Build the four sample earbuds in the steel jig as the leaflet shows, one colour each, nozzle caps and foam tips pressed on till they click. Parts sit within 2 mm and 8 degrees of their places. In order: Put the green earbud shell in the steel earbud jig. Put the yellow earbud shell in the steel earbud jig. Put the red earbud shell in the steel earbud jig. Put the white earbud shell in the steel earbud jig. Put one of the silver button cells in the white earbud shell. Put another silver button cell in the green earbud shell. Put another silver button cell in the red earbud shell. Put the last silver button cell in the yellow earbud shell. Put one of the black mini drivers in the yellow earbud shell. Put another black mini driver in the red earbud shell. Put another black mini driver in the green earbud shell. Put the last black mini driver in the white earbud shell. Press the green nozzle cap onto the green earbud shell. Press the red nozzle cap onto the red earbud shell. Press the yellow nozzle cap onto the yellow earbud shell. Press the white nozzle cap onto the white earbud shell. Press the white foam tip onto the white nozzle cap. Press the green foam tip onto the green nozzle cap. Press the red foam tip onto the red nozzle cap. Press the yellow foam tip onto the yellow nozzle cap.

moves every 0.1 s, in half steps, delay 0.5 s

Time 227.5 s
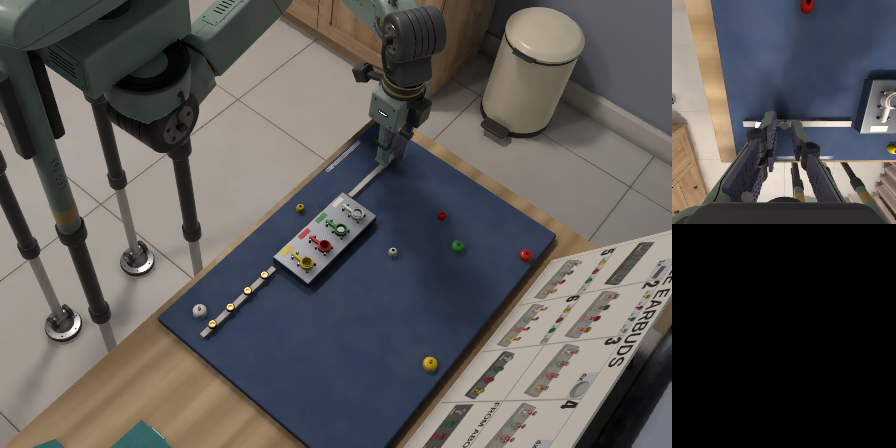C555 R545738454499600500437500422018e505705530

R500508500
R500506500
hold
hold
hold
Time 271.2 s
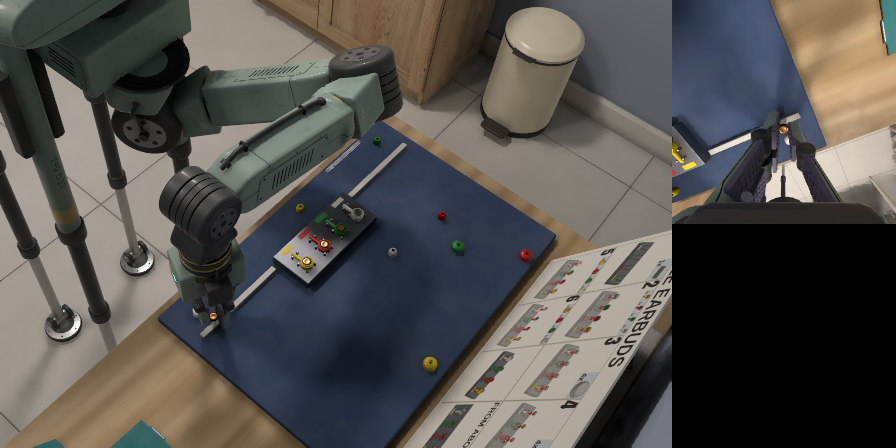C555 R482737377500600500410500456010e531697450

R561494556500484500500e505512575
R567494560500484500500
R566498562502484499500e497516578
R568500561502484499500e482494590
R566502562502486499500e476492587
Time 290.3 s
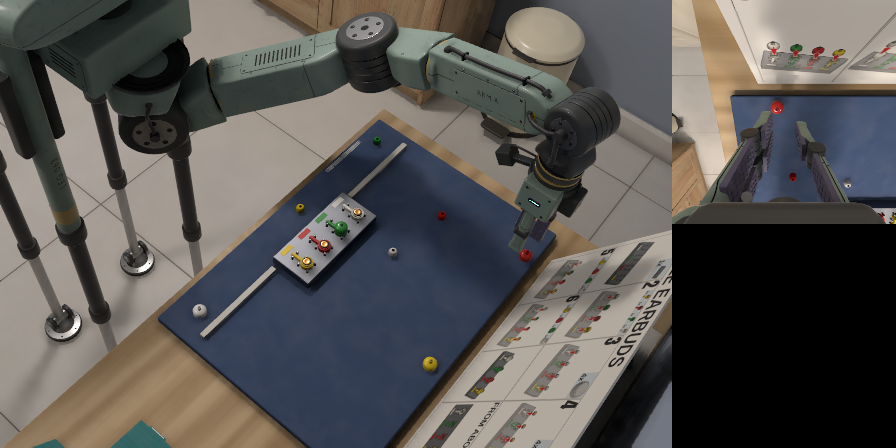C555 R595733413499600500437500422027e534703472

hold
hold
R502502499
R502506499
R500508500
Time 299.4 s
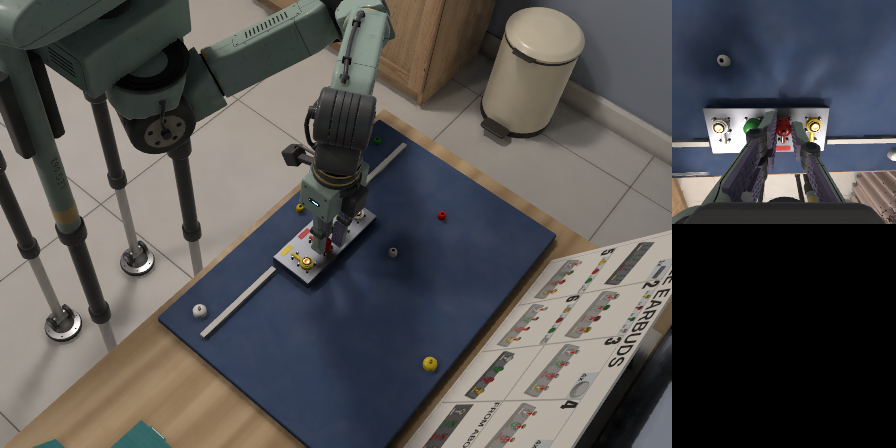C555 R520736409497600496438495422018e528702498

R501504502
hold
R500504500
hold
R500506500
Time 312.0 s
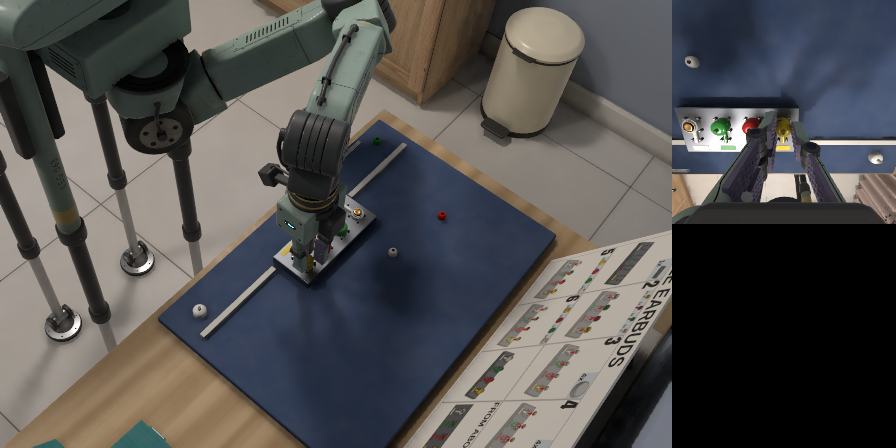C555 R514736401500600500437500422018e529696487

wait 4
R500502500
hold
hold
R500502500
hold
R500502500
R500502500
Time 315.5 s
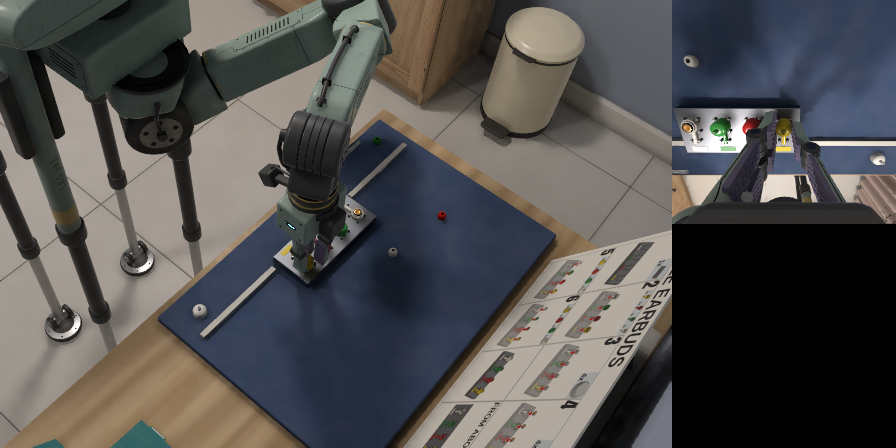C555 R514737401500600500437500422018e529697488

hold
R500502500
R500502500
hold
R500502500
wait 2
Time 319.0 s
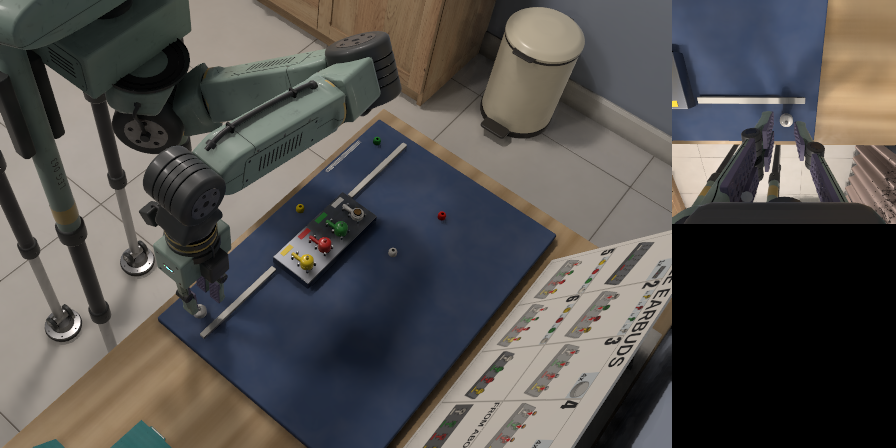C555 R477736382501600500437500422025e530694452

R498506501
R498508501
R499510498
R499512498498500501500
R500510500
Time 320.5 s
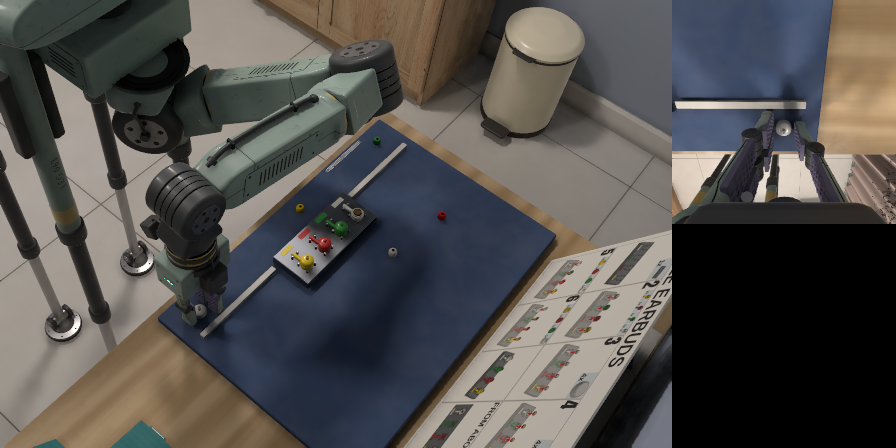C555 R476743382499600500437499422025e531697452

hold
hold
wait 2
R500500500500500500493
R500500500500500500504
hold
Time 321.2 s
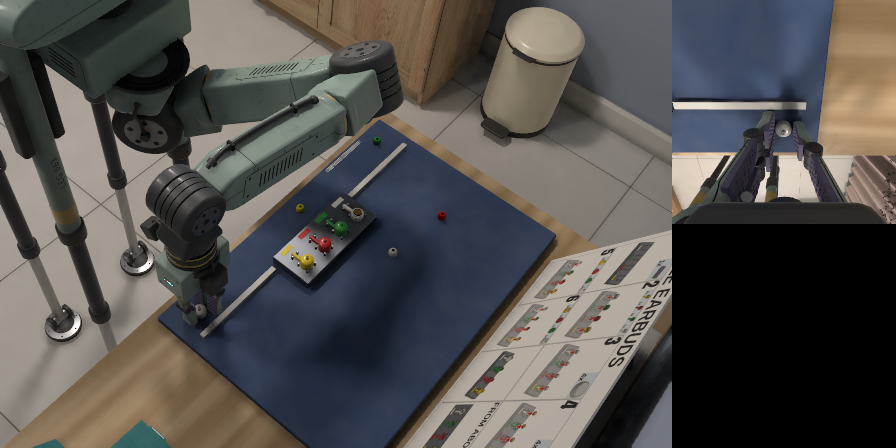C555 R476743382499600500437500422019e532698452

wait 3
R500486500
R500470500
R501460502
R504460502
R509458505
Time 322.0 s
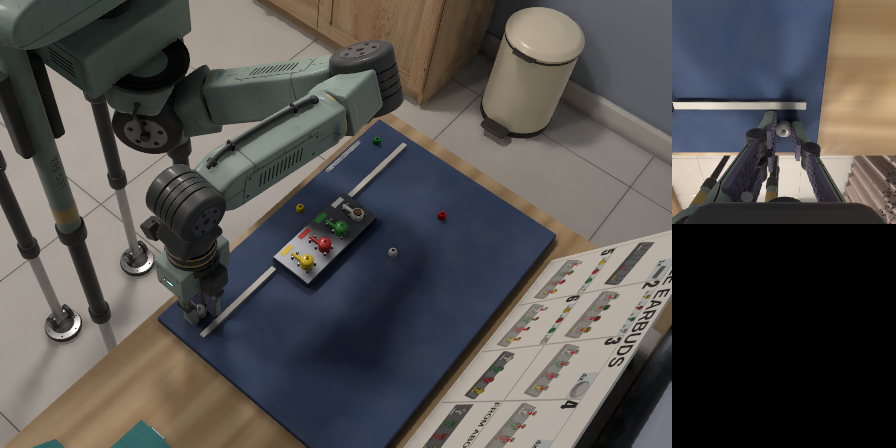C555 R476743382499600500437499422018e532698452

R513456510
R522460518e495486526
R531464524
R542470531
R549474538
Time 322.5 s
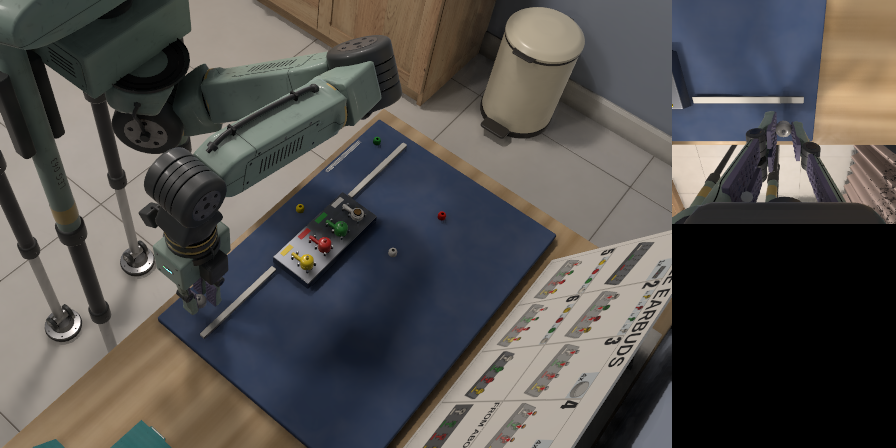C555 R477735382499600500437499422018e531695452

R558482546502500499500
R565488551
R569492553e501510576
R571496552e491498586
R573500555e489504584
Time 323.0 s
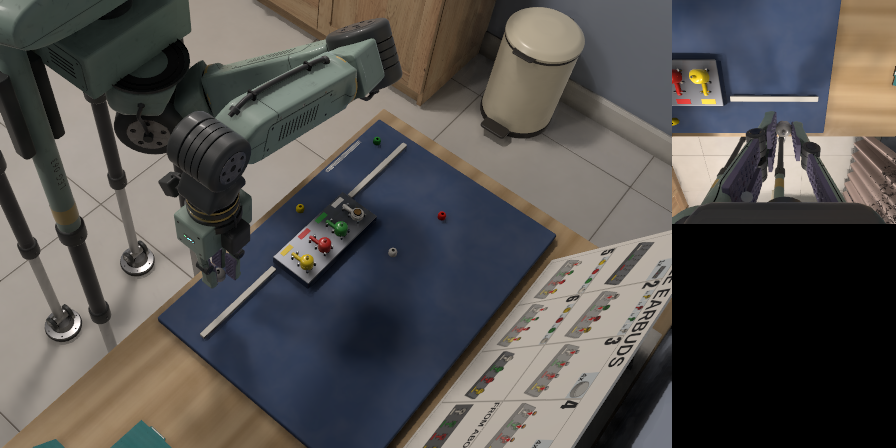C555 R485726388499600500437499422018e530694459

R577504557e483502586
R574508556e478500583
R570510554e472494578
R565512551e478506566
R562514548e477504558
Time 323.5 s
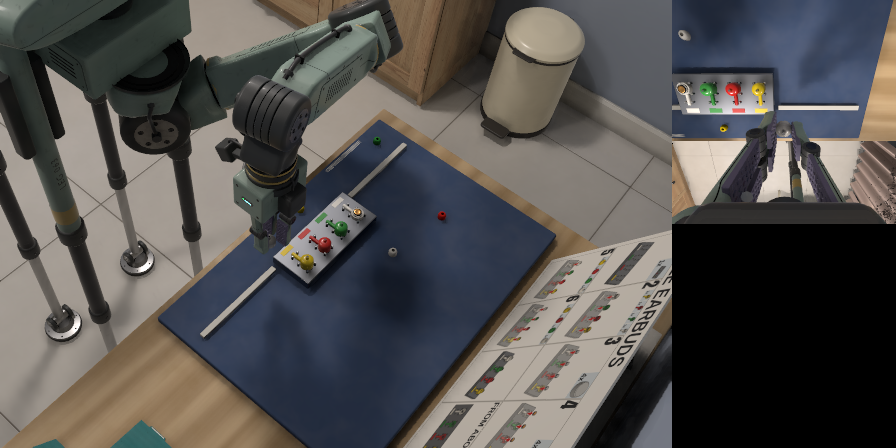C555 R502723401499600500437500422018e531697477

R556520543500500497500e475500552
R552522538e482506545
R542526531e492518532
R534528524e496522524
R522528516e489506521
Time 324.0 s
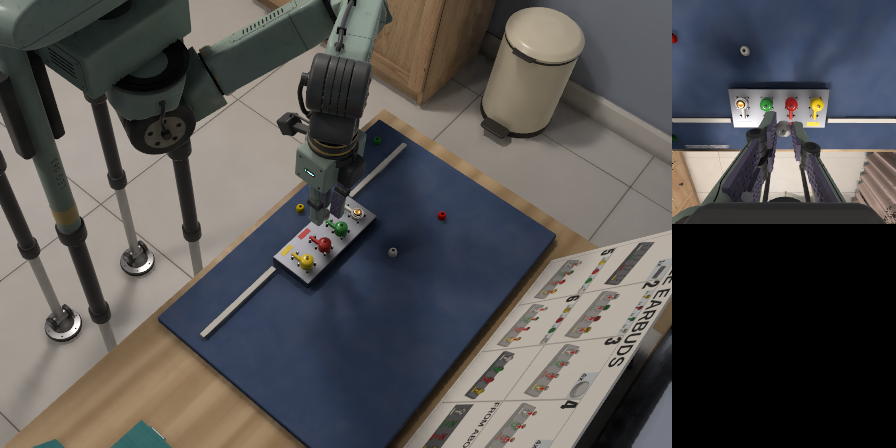C555 R520726415499600500437499422018e526698498

R513526510e482488519
R504516505e485484514
hold
R500500500
hold
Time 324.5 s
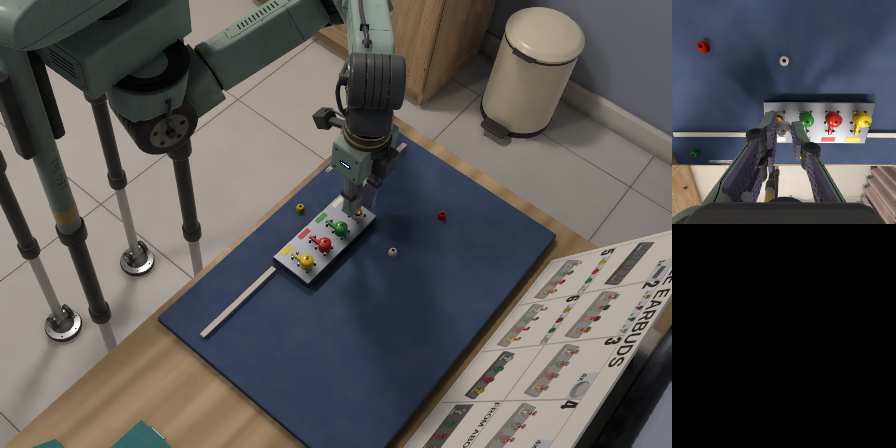C555 R532732424500600500437500422018e522702508

hold
R502502499
hold
R502504499
R500504500
R500504500
R500504500
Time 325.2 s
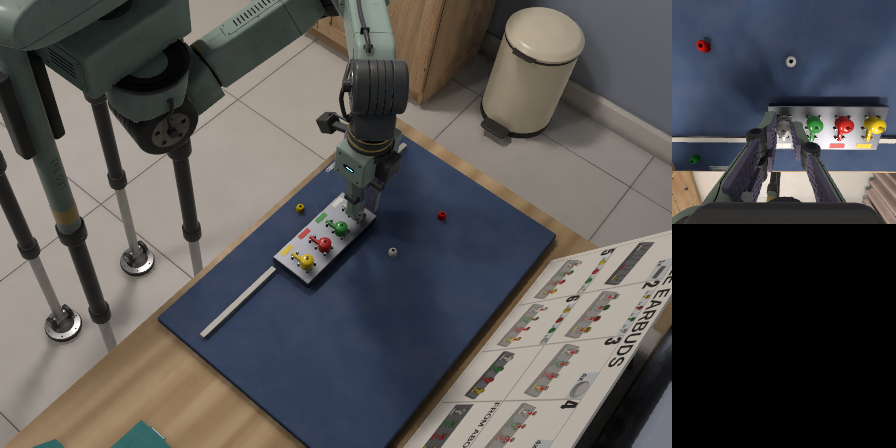C555 R533735425501600500437500422018e520700510

hold
hold
hold
hold
hold
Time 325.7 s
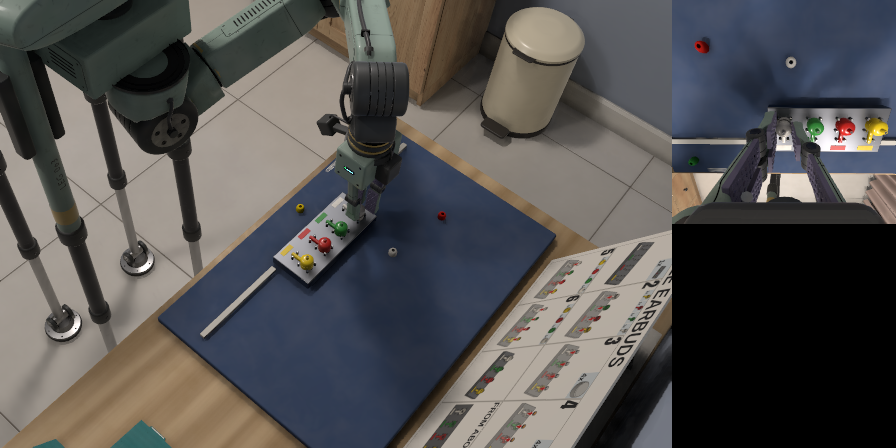C555 R533736425501600500437500422018e520700510

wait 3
R499502498
hold
R500502500
R500502500
R500504500
hold
R500502500
R500502500
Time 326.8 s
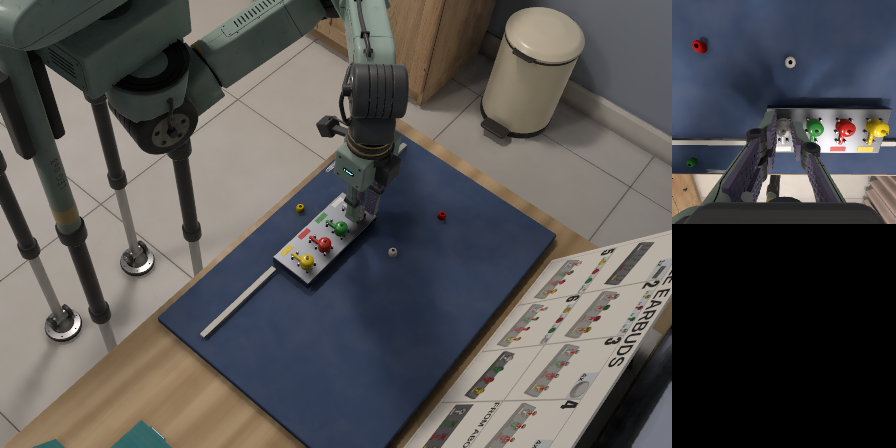C555 R533736424501600500437500422018e520700510

R500504500
R500504500
R500504500
R500506500
hold
R500506500
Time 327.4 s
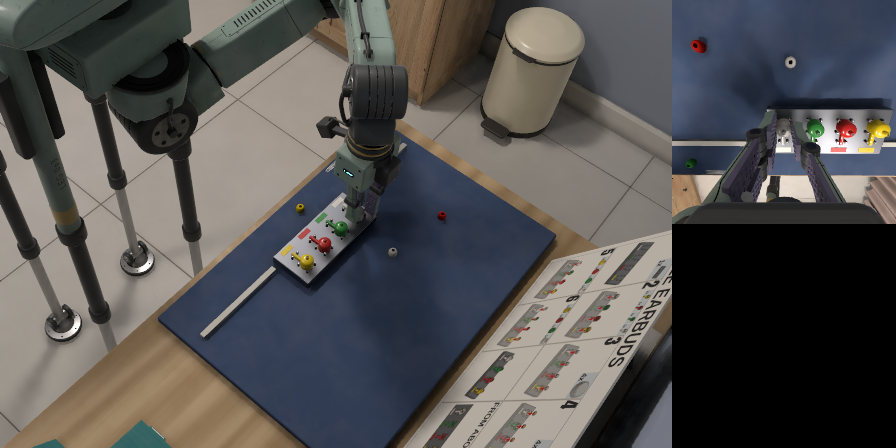C555 R533737424501600500437500422018e520701510

R500508500
hold
R500500500
hold
hold
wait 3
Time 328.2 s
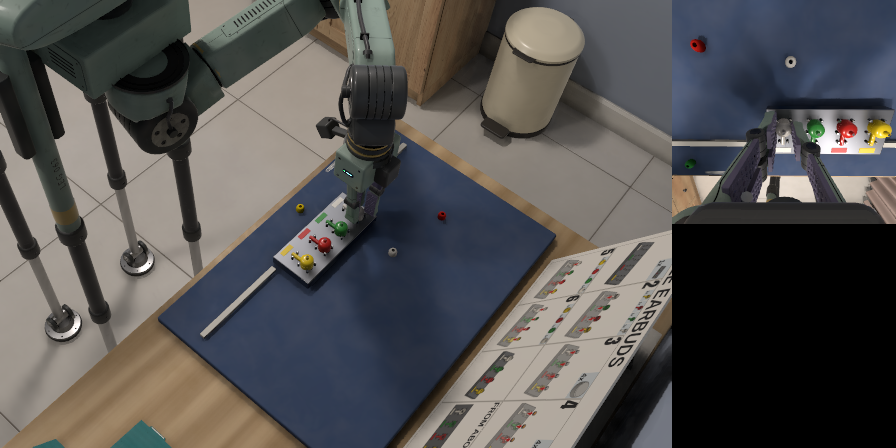C555 R533737425501600500437500422018e520701510

hold
R500500500
R500498500
hold
R500496500
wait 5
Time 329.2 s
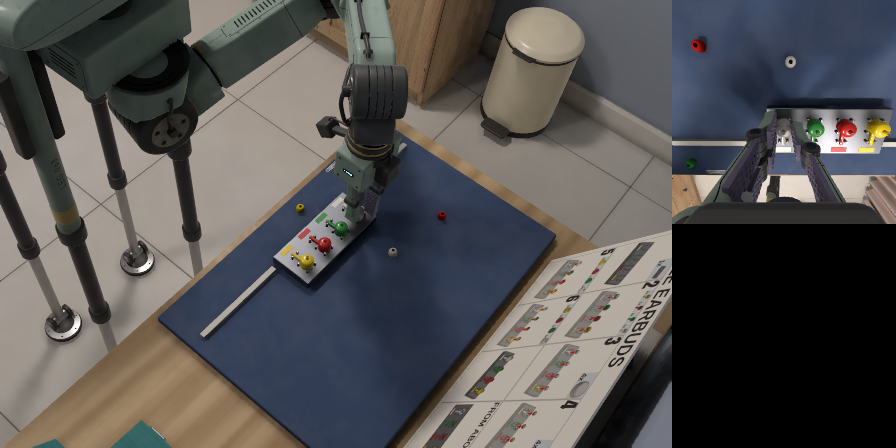C555 R533737425500600500437500422018e520701510

R500502500
hold
R500504500
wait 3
R500500500500500500514
R500500500500500500507
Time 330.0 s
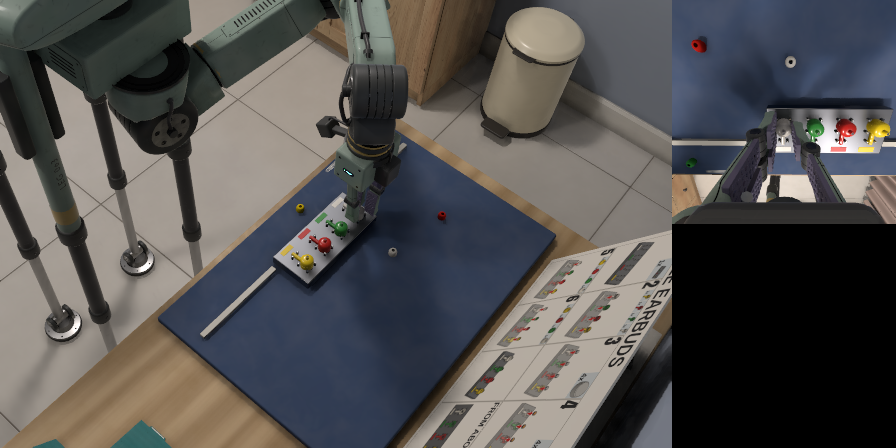C555 R533737425501600500437500422018e520701510

hold
hold
hold
hold
R502488499
R502476499
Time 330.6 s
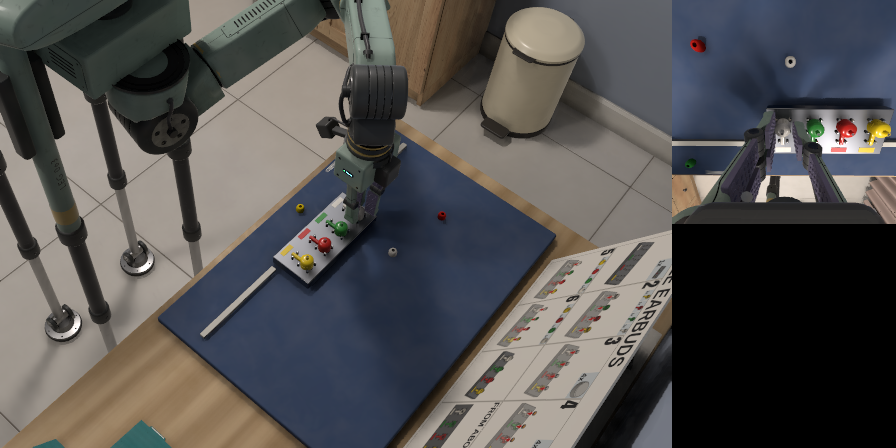C555 R533737425500600500437500422024e521701510

R502468496
R507466492500500500495
R516470485
R523478477
R529490469
R536500465e514492466
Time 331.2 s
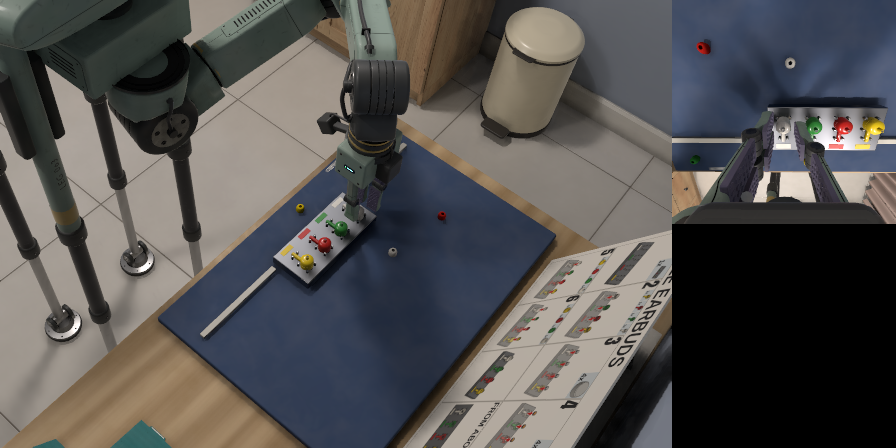C555 R533734424500600500437500422025e520700510

R537512463e516498465
R534522466e517506469
R531532471e517514476
R524536479e513514485
R517538486
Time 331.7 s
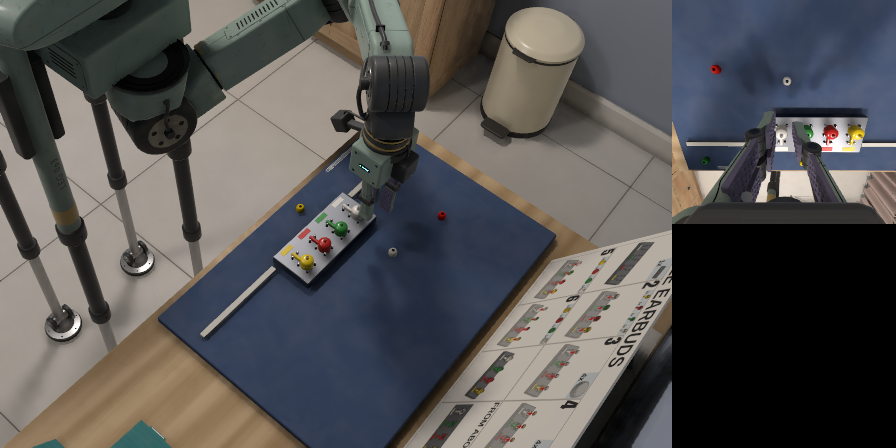C555 R538728419500600500437500422020e522697504

R508534491498500501500
R503520498
R500506500
hold
hold
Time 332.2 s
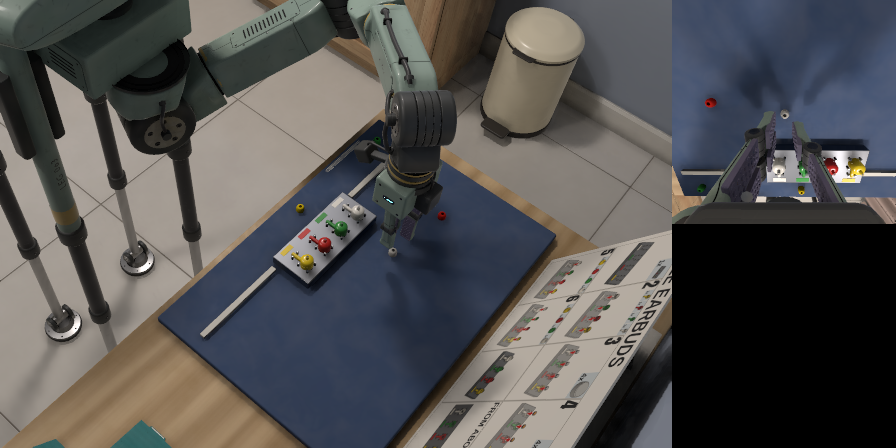C555 R546735412500600500437500422020e527699496

hold
R500504500
R500506500
R499510498
R499510498
R499510498502500499500
R500510500
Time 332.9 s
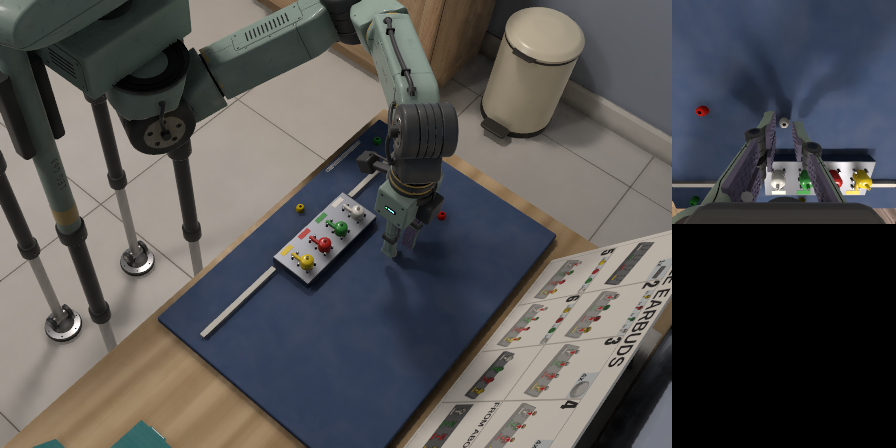C555 R547739411500600500437500422020e528701496

R500510500
R500510500
R500508500
R500508500
hold
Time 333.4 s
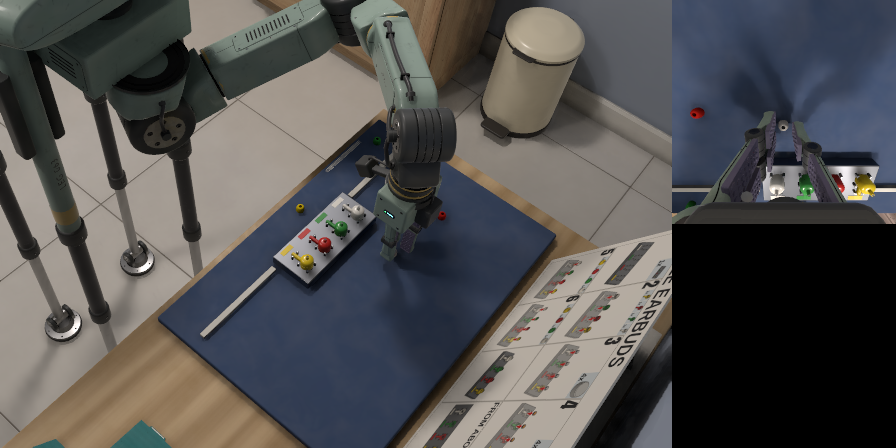C555 R546741411500600500437500422020e528702496

hold
hold
hold
hold
hold
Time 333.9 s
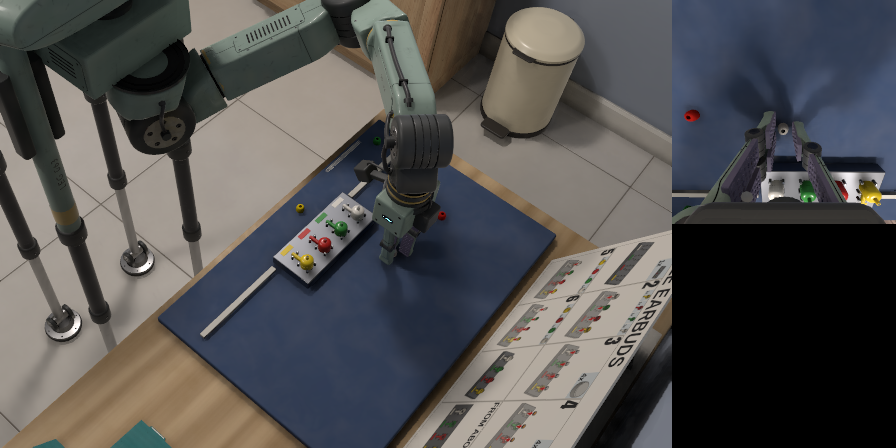C555 R546743411500600500437500422020e529703496

hold
hold
R500500500500500500489
hold
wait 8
R500500500500500500497
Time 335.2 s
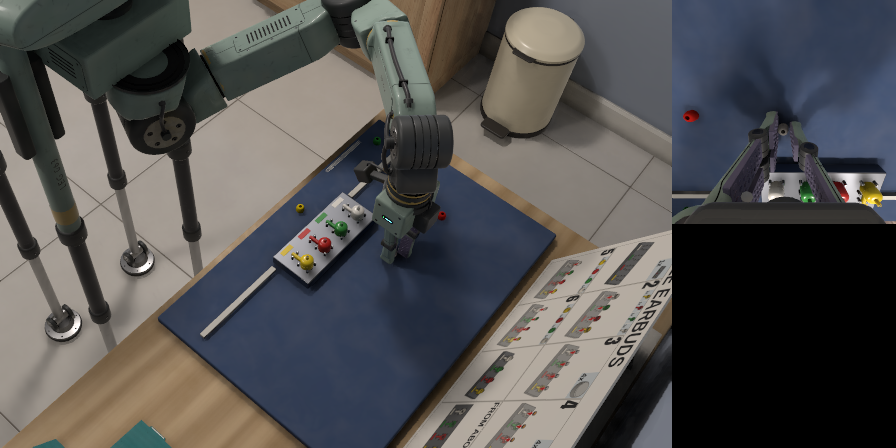C555 R546744411500600500437500422010e529703497

R500500500500500500497
R500500500500500500497
R500500500500500500497
R500500500500500500497
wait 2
R500484500
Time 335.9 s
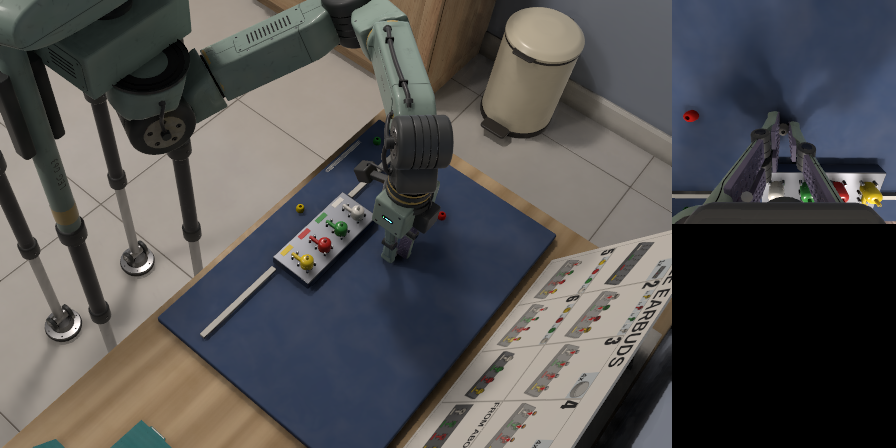C555 R546744411500600500437500422010e529703497

R500468500
R498454501
R496452505
R490452510
R484456515
R476464524e482480522
R469476532e479484532
R464488535
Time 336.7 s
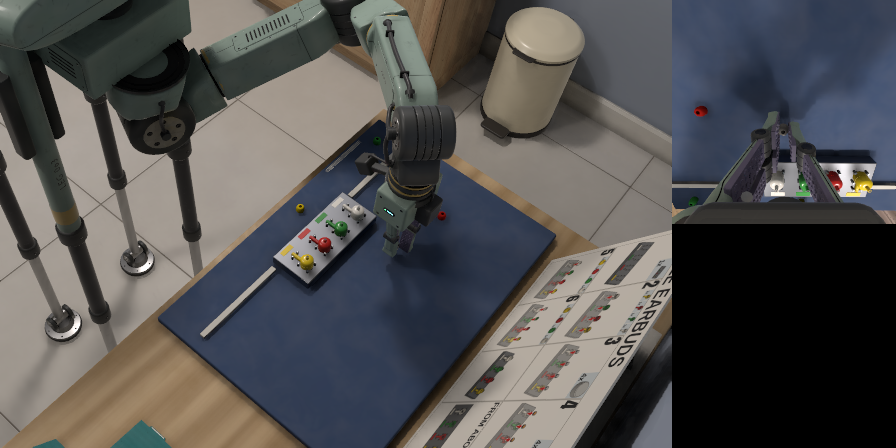C555 R546738411500600500437500422010e528701496

R463498537
R464508535
R471514531498500501500
R480520523
R488520514
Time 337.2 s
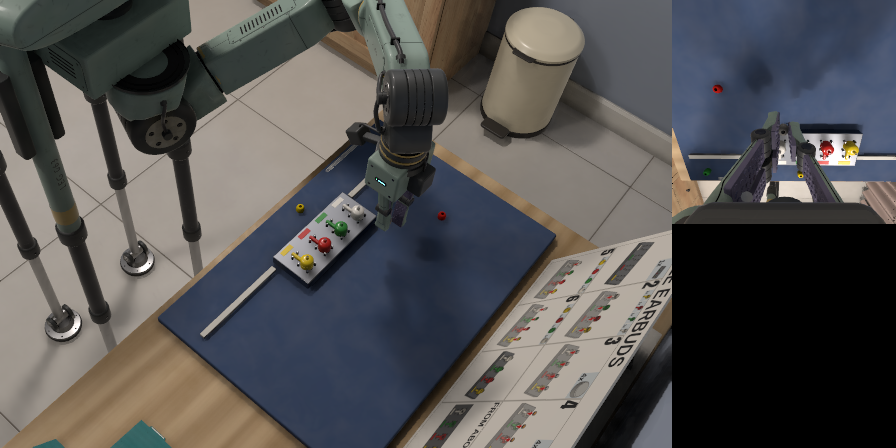C555 R541728416500600500437500422010e524696499

hold
R498506501
hold
hold
hold
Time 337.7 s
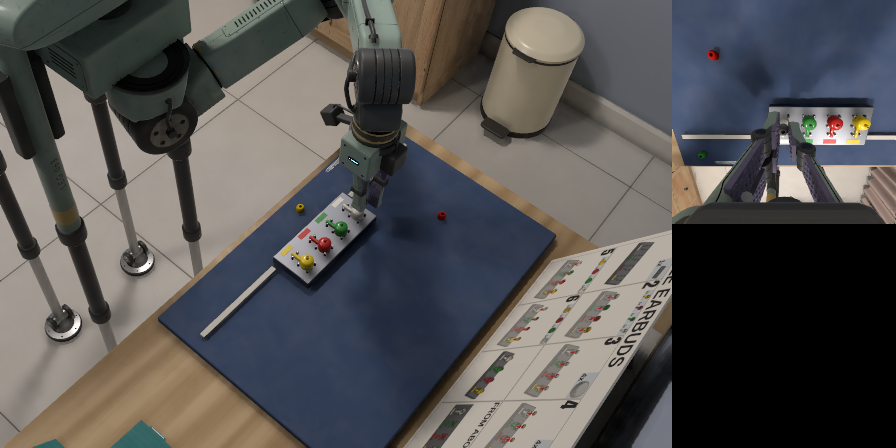C555 R533730424500600499437500422010e521699508

R499500498503500500500
R500502497504500502500
R500504497504500502500
R500504500504500502500e499490493
R500504500506500501500
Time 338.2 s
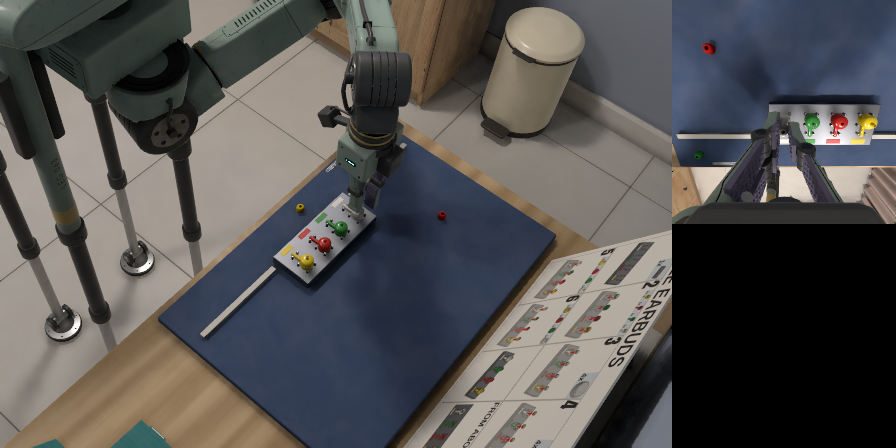C555 R533732425500600499437500422010e521700509

R500504500506500501500
hold
hold
hold
hold
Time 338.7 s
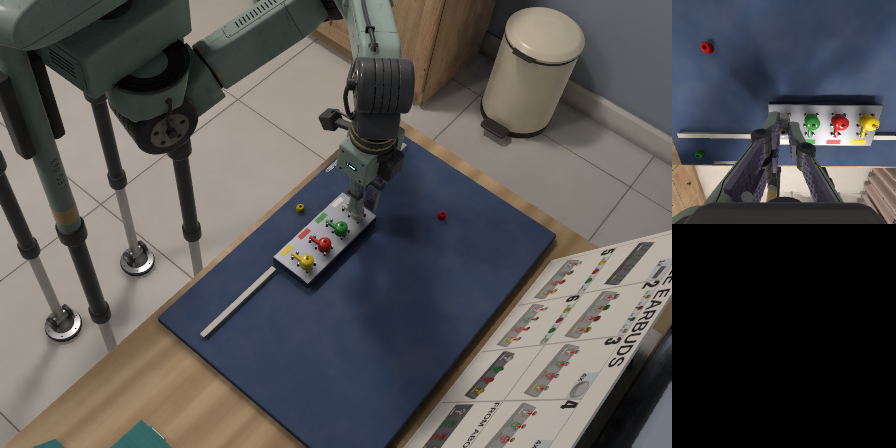C555 R533732424499600503437501422010e521699508

R498502501
hold
hold
hold
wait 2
R500502500
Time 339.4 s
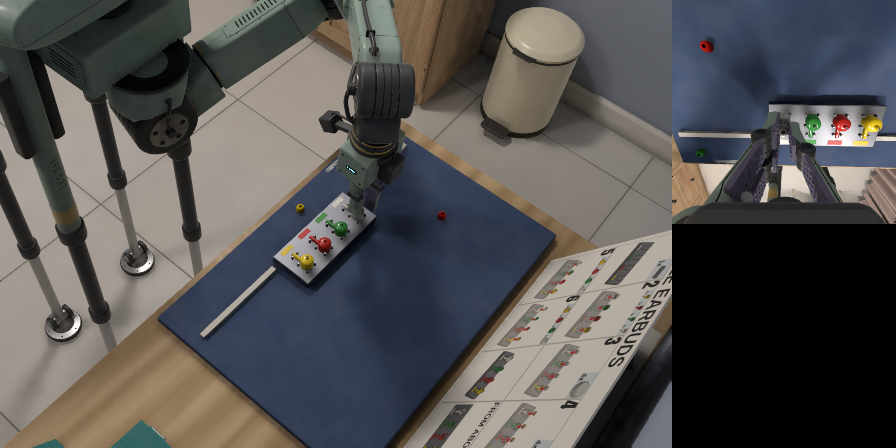C555 R533733424498600505437503422010e521698507

hold
R500502500
R500502500
R500504500
hold
R500504500
hold
R500504500
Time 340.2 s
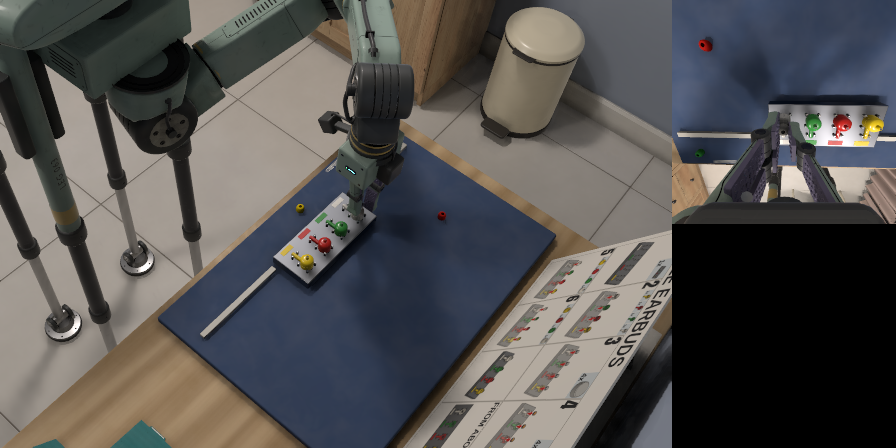C555 R532733424499600505437503422010e521698507

hold
R500504500
R500504500
R500504500
R500504500
R500506500
hold
